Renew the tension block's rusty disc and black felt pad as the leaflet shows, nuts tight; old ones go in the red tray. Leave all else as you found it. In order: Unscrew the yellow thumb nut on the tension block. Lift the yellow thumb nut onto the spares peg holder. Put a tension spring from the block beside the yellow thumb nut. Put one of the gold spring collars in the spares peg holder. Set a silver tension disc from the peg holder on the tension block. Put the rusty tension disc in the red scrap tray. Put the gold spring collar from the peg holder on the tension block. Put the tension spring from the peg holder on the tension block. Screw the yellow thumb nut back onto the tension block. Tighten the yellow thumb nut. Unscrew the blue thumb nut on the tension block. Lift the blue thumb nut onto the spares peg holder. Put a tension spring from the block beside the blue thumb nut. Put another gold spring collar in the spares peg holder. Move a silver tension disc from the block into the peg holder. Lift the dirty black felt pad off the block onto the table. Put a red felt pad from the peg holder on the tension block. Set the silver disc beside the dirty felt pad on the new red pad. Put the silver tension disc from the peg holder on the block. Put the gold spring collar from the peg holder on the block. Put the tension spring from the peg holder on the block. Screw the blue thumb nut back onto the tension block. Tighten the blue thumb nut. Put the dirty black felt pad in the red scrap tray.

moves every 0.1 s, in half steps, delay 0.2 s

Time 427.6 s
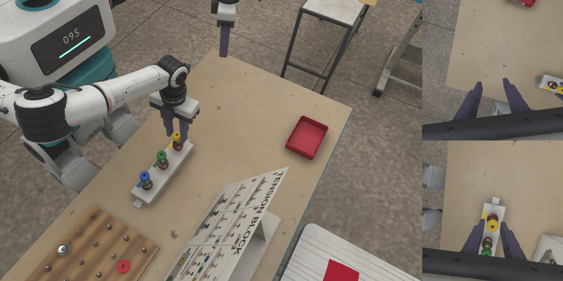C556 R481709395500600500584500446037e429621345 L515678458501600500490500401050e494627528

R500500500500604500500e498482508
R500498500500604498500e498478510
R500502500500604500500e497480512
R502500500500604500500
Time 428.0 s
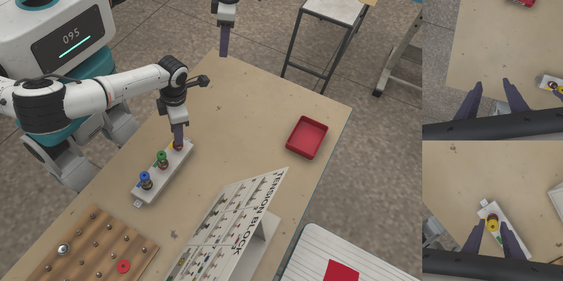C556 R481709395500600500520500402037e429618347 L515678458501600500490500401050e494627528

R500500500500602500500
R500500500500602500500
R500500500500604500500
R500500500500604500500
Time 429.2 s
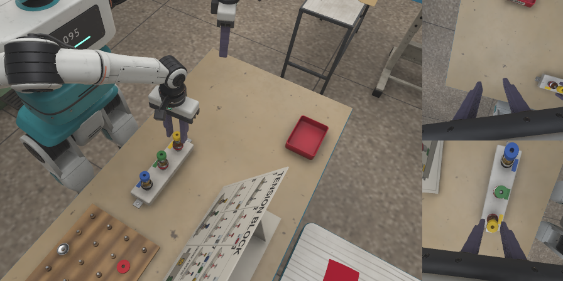C556 R480710396500600500413500549037e427604359 L515678458500600500490500401050e494627528

R500500500
hold
R500502500500498500478
hold
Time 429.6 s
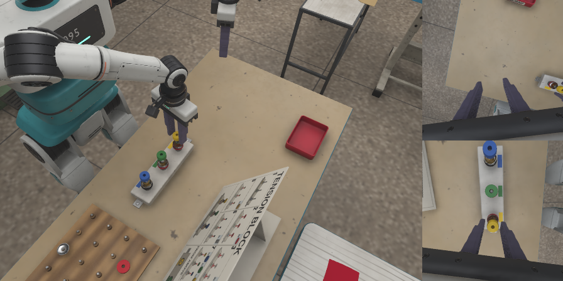C556 R480710396500600500424500566037e427603360 L514678458501600500490500401050e494627528

R498500500
hold
R500500500500498500500
R500498500500484500500
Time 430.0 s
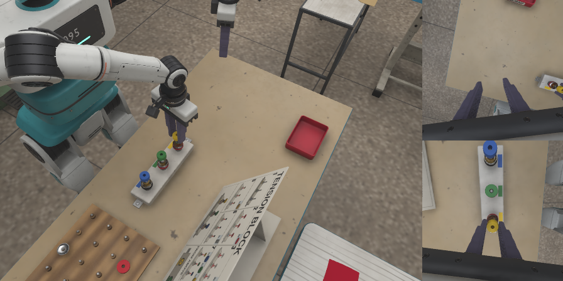C556 R480710396500600500424500565027e427603360 L514678458501600500490500401050e494627528

R500498500500468500500
R500498500500448500500
R500498500500430500500
R500498500500412500500
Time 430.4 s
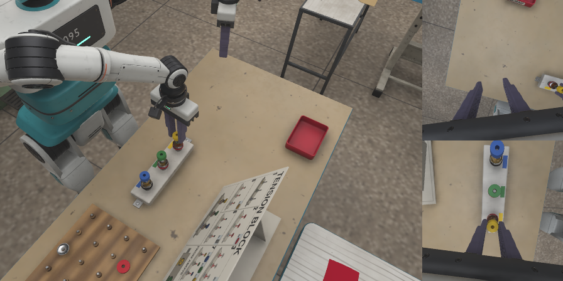C556 R480710396500600500417500555027e428603359 L515678458500600500490500401050e494627528

R500498500500402500500
R500498500500398500500
R500498500500396500500
R502496500500396500500e501518484
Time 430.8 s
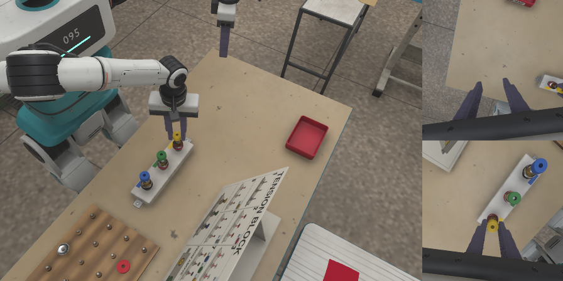C556 R480710395500600500400500495027e428608354 L515678458500600500490500401050e493627528

R502496500500396500500e501518486
R502496500500398500500e501520486
R500496500500398500500e501520486
R500496500500396500500e501518486
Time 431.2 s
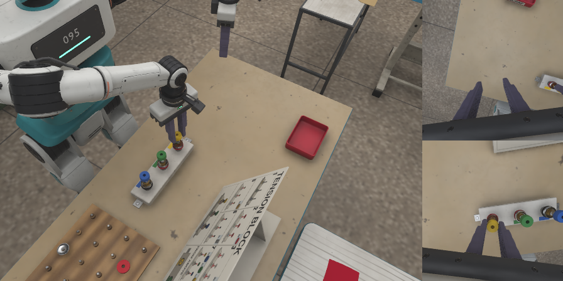C556 R480710395500600500434500425027e428613350 L515678458500600500490500401050e493627528

R500496500500396500500e501518488
R500496500500396500500e500518490
R500496500500396500500e502518490
R500494500500396500500e502516492
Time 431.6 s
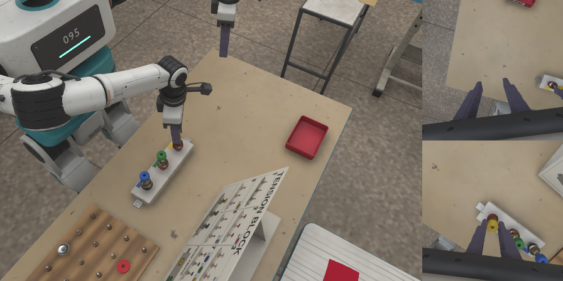C556 R481710395500600500507500400027e429617347 L515678458500600500490500401050e494627528

R500494500500396500500
R500496500500398500500
R500496500500398500500
R500496500500396500500
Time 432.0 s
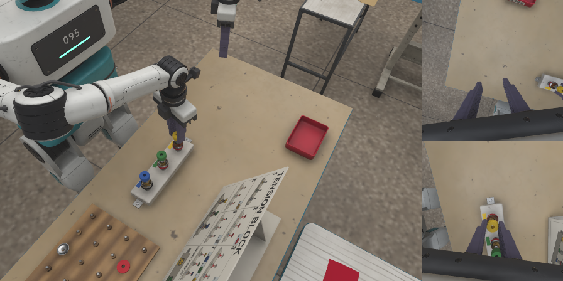C556 R481710395500600500576500435027e429622345 L515678458500600500490500401050e493627528

R500496500500396500500
R500496498500396500500
R500496498500396500500e500506498
R500496498500396500500
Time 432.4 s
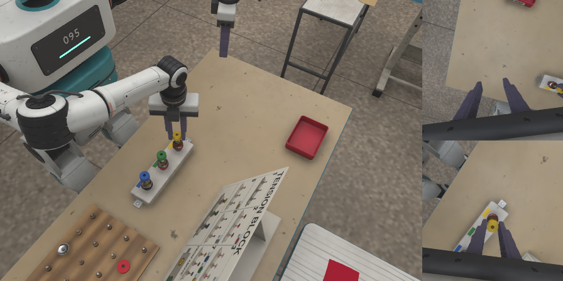C556 R481710396500600500600500508027e429626344 L515678458500600500490500401050e493627528

R500496498500396500500
R500496498500396500500
R500496500500396500500
R500496500500398500500
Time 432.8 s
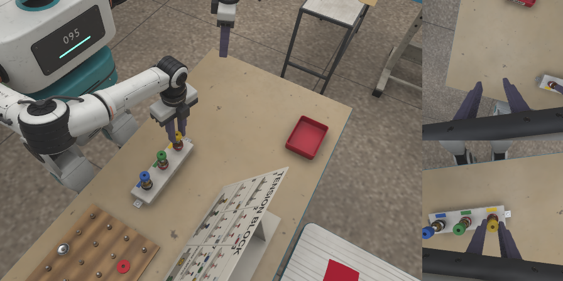C556 R481710396500600500564500577027e429628343 L515678458500600500490500401050e494627528

R500496500500398500500
R500496500500406500500
R500496500500420500500e500498500
R500496500500440500500
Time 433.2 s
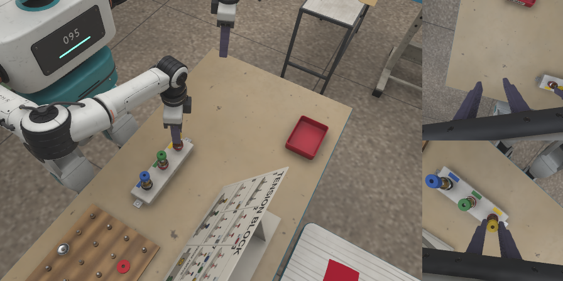C556 R480709396500600500491500600027e429631342 L515678458500600500490500401050e494627528

R500496500500458500500
R500496500500478500500
hold
hold
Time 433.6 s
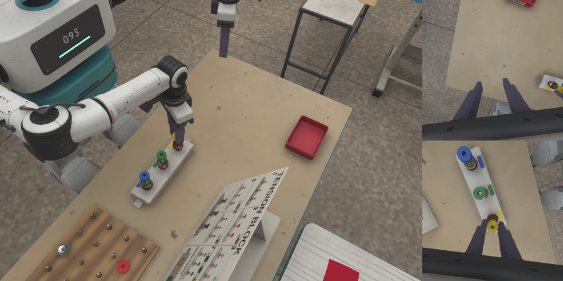C556 R480709396500600500446500584027e429631342 L515678458500600500490500401050e493627528

R500496500500500500515
R500496500500500500510
hold
hold
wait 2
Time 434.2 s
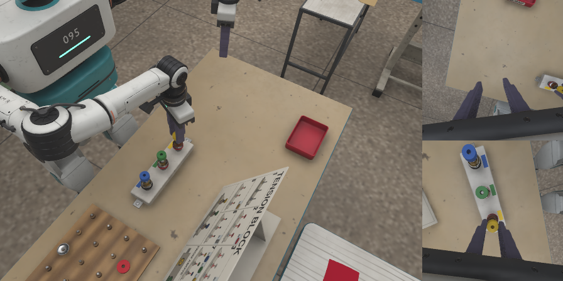C556 R480709396500600500443500582033e429631342 L515678458500600500490500401050e493627528

R500502500500502500500
R500502500500516500500
R500502500500532500500
R500500500500552500500
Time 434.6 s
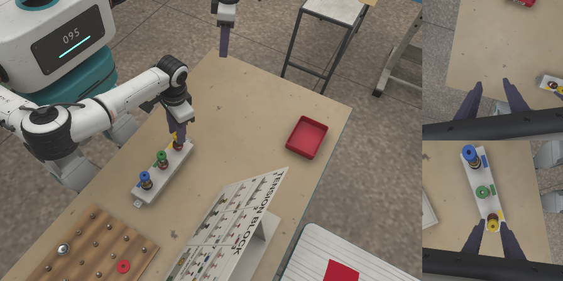C556 R480709396500600500445500584037e429631342 L515678458500600500490500401050e493627528

R500500500500572500500
R498500502500588500500
R498500502500598500500
R500500500500602500500e499486504
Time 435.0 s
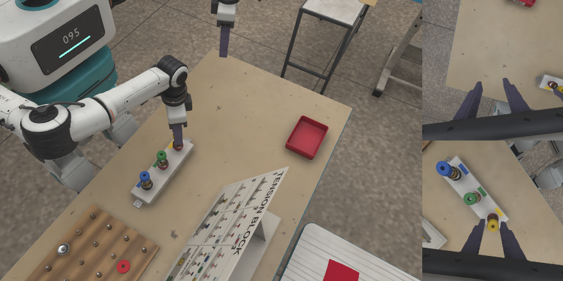C556 R481709396500600500488500599037e429631342 L515678458500600500490500401050e493627528

R500500500500602500500e499484504
R500500500500604500500e499486504
R500498502500604500500
R500500500500604500500
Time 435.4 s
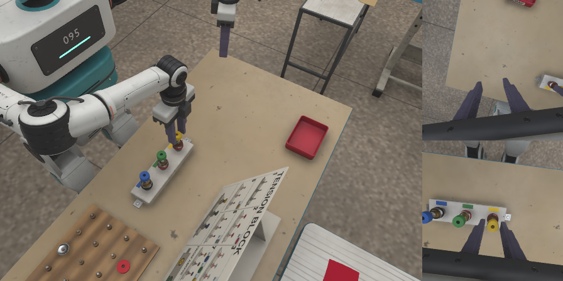C556 R481709396500600500561500579037e429628343 L515678458500600500490500401050e493627528

R500500500500604500500
R500500500500602500500
R500500498500602500500
R500500498500604498500
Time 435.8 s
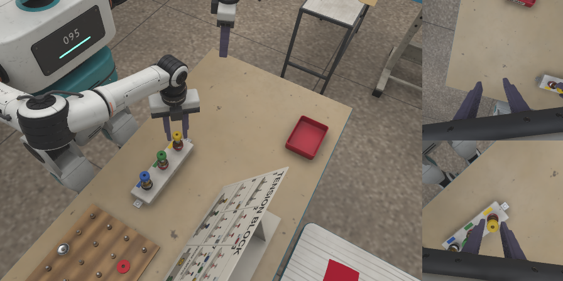C556 R481709396500600500599500512037e429625344 L515678458501600500490500401050e494627528

R500500500500604498500e499478506
R500500500500604500500
R500500502500604500500
R500500500500604500500
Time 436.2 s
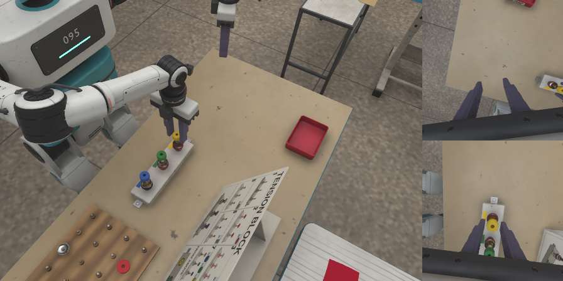C556 R481709395500600500578500438037e429622345 L515678458501600500490500401050e494627528

R500498500500602500500
R500500500500602500500
R500500500500604500500e497476512
R500500500500604500500
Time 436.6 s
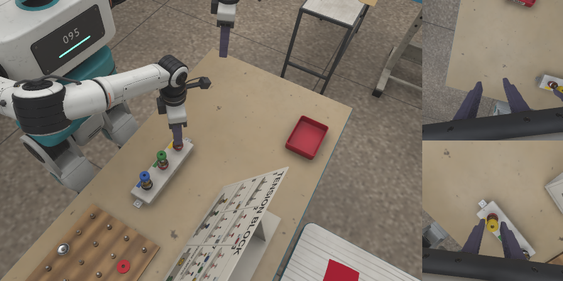C556 R481709395500600500511500401037e429619347 L514678458500600500490500401050e493627528

R502500500500604498500
R500500500500602500500
R500500500500602500500
R500500500500604500500
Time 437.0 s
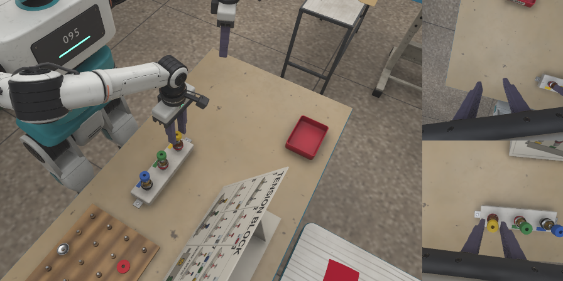C556 R480709395500600500437500423037e428614349 L515678458500600500490500401050e493627528

R498500500500604502500
R500498500500604500500
R502500500498602500500e497472530
R500500500500592500500e497474530
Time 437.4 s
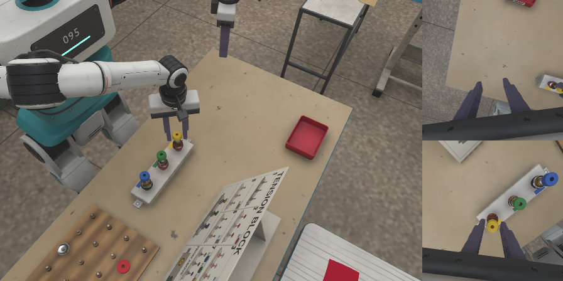C556 R480709395500600500400500491037e428609353 L515678458500600500490500401050e493627528

R500500502500578500500
R498500500500560500500
R498500500500542500500
R500500500500522500500
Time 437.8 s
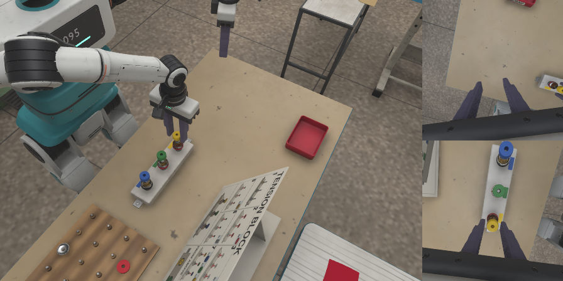C556 R480709396500600500416500554037e427604359 L515678458500600500490500401050e494627528

hold
hold
R500500500500498500478
hold
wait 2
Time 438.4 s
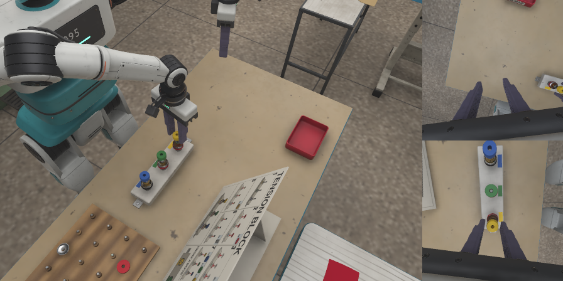C556 R480709396500600500424500565037e427602360 L515678458501600500490500401050e494627528

hold
hold
R500500500500498500500
R500500500500486500500
R500500500500468500500
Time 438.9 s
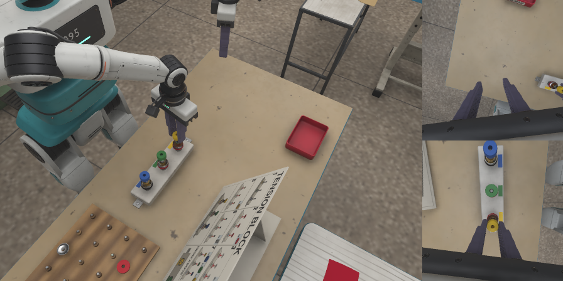C556 R480709396500600500424500565026e427602360 L515678458500600500490500401050e494627528

R500500500500446500500
R500500500500428500500
R500498500500414502500
R500498500500402502500
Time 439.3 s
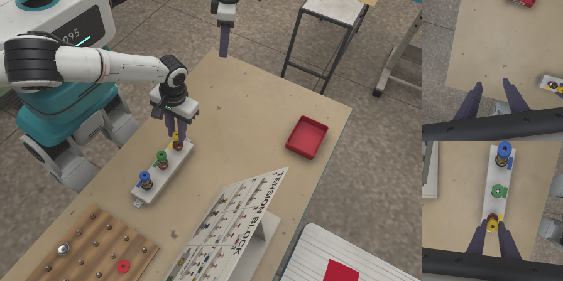C556 R480709396500600500411500545026e427604358 L515678458500600500490500401050e494627528

R500498500500398500500
R500498500500398500500
R500498500500396502500
R500498500500396502500
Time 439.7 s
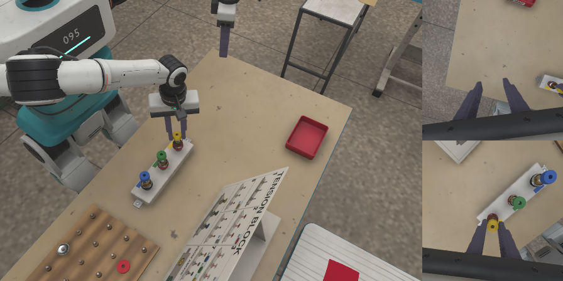C556 R480709395500600500403500475026e428609353 L515678458500600500490500401050e493627528

R500498500500396500500
R500498500500396500500
R500498498500398502500
R500498498500398500500
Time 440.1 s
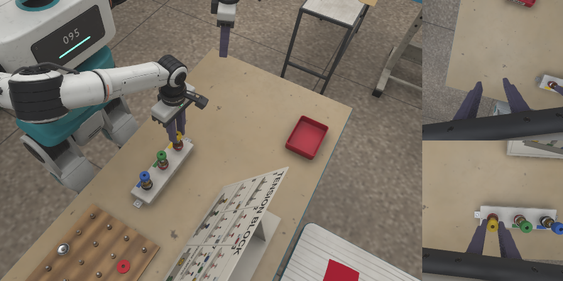C556 R480709395500600500450500413026e428614349 L515678458500600500490500401050e493627528

R500498500500396500500
R500498500500396500500e501512494
R500496500500396500500
R500496500500396500500
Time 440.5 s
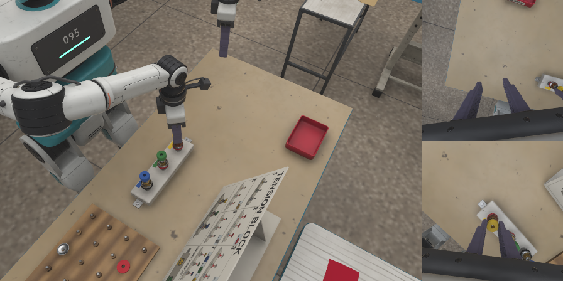C556 R481709395500600500526500404026e429619346 L515678458500600500490500401050e493627528

R500496500500396500500
R500496500500396500500
R500496500500398500500
R500496500500396500500
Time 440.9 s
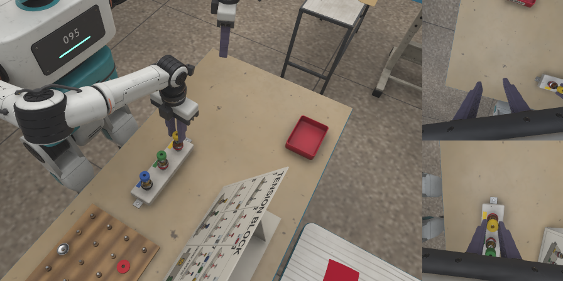C556 R481709395500600500587500451026e429623344 L515678458500600500490500401050e494627528

R500496500500396500500
R500496500500396500500e502506500
R500496500500396500500
R500496500500396500500
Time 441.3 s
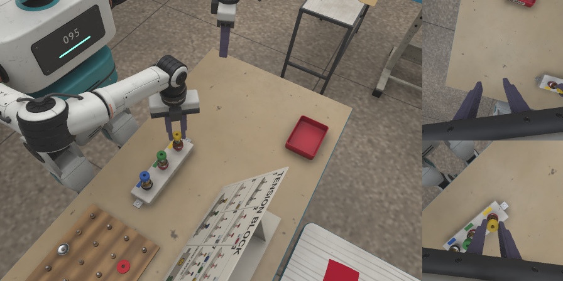C556 R481709396500600500596500528026e429627343 L515678458500600500490500401050e493627528

R500496500500396500500
R500496500500398500500
R500496500500398500500
R500496500500398500500
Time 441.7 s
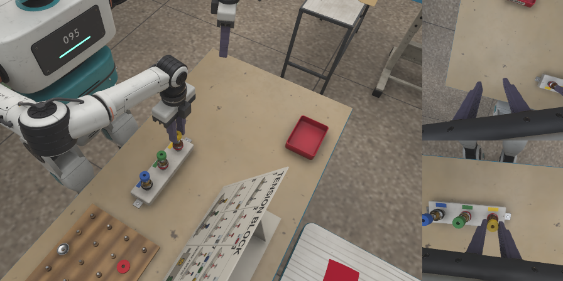C556 R481709396500600500547500588026e429629342 L515678458500600500490500401050e493627528

R500496500500406500500
R500496500500420500500
R500496500500440500500e502496502
R500496500500458500500
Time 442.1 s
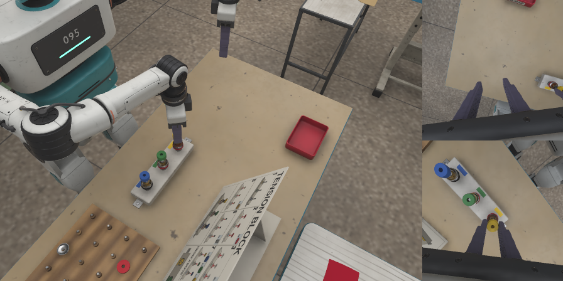C556 R480709396500600500474500597026e429631342 L515678458500600500490500401050e494627528

R500498500500478500500
hold
hold
R500498500500500500514
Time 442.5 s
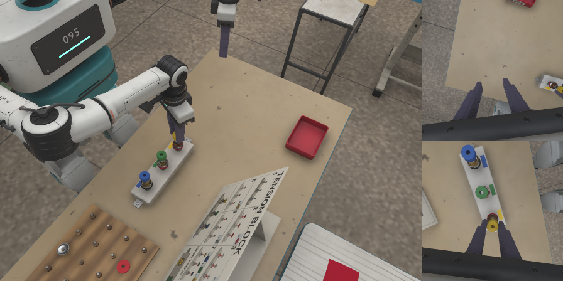C556 R480709396500600500444500583026e429631342 L515678458500600500490500401050e494627528

R500498500500500500511
hold
hold
R498500500500502500500
R500500500500514500500
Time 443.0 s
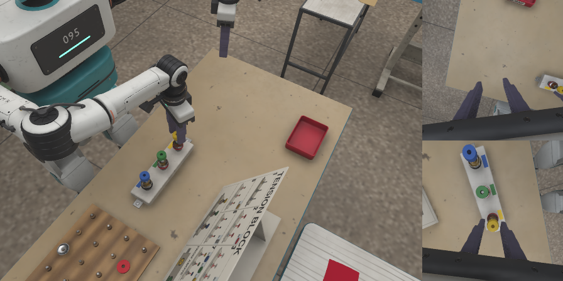C556 R480709396500600500444500583037e429631342 L515678458500600500490500401050e493627528

R500500500500532500500
R500500500500554500500
R500500500500572500500
R500500500500586500500
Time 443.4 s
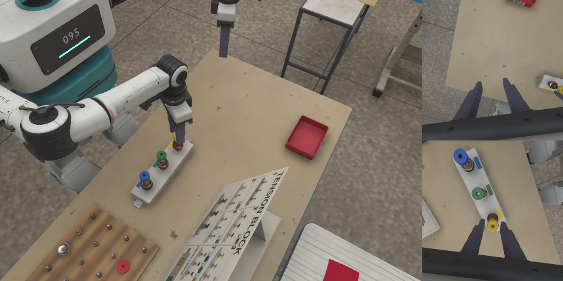C556 R480709396500600500459500591037e429631342 L515678458500600500490500401050e493627528

R498500500500598500500
R498500500500602500500
R500500500500604500500e501486504
R500500500500604500500e501484506
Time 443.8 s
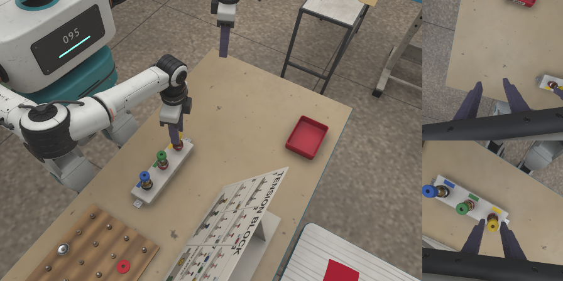C556 R481709396500600500526500597037e429630342 L515678458500600500490500401050e493627528

R500502500500604500500e499486504
R500500500502602500500e500488502
R500498500500602500500
R500500500500604500500
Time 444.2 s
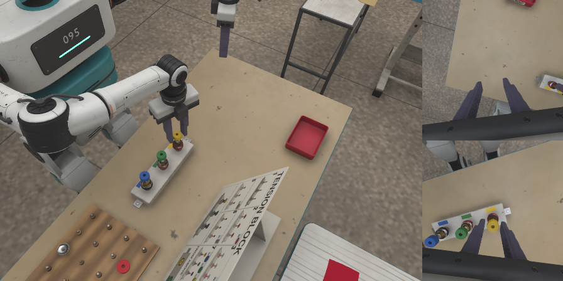C556 R481709396500600500587500549037e429627343 L515678458500600500490500401050e493627528

R500500500500604500500
R500500500500604500500
R500500500500604498500
R500500500500604498500e496480507
